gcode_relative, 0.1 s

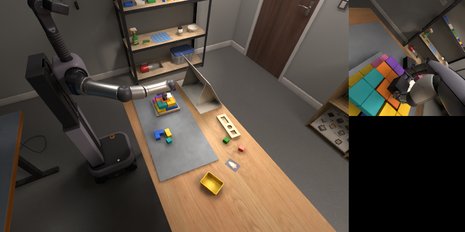R 563 -199 929, -1 0 -100, 5 100 0, 27, tips 13 18 105, 20 58 106, 6 58 106, -8 36 46. Base. Camera 248 -1102 1820, 26 60 -76, 91 -41 -1

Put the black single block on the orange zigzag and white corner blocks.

G91 G1 X0.0 Y0.0 Z0.0 A0.0 B0.0 C0.0 S31.9
M100 (thumb) -0.1 -1.5 0.0
M100 (index) 0.3 1.7 0.0
M100 (middle) 0.0 1.7 0.0
